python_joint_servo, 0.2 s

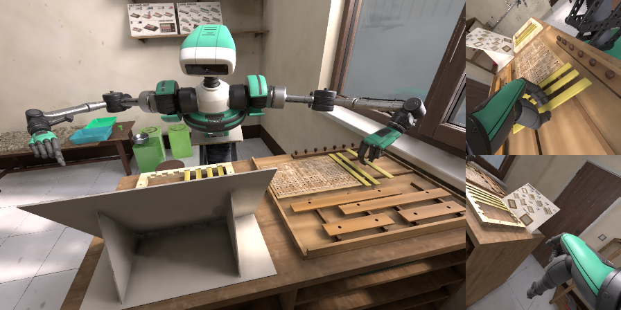R joints 114 115 -91 86 151 -71 -77, 413 -556 112, 38 30 -88, 69 54 48, 72, tips 15 -12 123, 15 105 124, 6 44 74, -10 40 66, -21 39 60. L joints 90 76 -58 51 115 -108 -103, 468 568 46, 0 0 -100, -10 100 0, 15, tips 15 -32 124, 23 -62 125, 6 -61 125, -10 -40 60, -21 -40 55. Torso joints 106. Base. Camera 1102 19 476, -87 5 -49, 9 100 -4
right.servo_j([1.983, 2.013, -1.586, 1.508, 2.631, -1.232, -1.345])
right.gripper.move(0.072)
right.move_thumb(0.015, -0.012, 0.123)
right.move_index(0.015, 0.105, 0.124)
right.move_middle(0.006, 0.044, 0.074)
right.move_ring(-0.010, 0.040, 0.066)
right.move_little(-0.021, 0.039, 0.060)
left.servo_j([1.564, 1.333, -1.021, 0.895, 2.000, -1.893, -1.800])
left.gripper.move(0.015)
left.move_thumb(0.015, -0.032, 0.124)
left.move_index(0.023, -0.062, 0.125)
left.move_middle(0.006, -0.061, 0.125)
left.move_ring(-0.010, -0.040, 0.060)
left.move_little(-0.021, -0.040, 0.055)
torso.move(0.106)
base.move(0.000, 0.000, 0.000)

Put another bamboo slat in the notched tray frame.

right.servo_j([1.983, 2.013, -1.586, 1.507, 2.631, -1.232, -1.346])
right.move_index(0.015, 0.106, 0.124)
left.servo_j([1.549, 1.394, -0.994, 1.094, 2.044, -1.850, -1.658])
left.gripper.move(0.000)
left.move_thumb(0.016, -0.046, 0.120)
left.move_index(0.022, -0.055, 0.123)
left.move_middle(0.006, -0.053, 0.122)
left.move_ring(-0.010, -0.040, 0.059)
left.move_little(-0.021, -0.040, 0.053)
